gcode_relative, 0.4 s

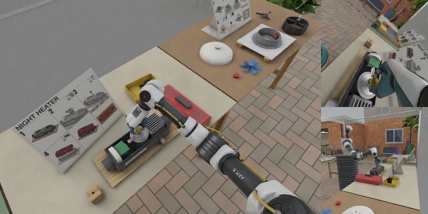R 521 -418 139, 0 0 -100, 51 86 0, 10, tips 15 29 124, 15 63 125, 6 45 62, -10 43 56, -22 42 51. Base. Camera 239 -42 931, 25 -54 -80, -92 -40 -1

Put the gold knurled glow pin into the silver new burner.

G91 G1 X0.4 Y-0.2 Z-1.2 A0.0 B0.1 C-14.5 S0.0
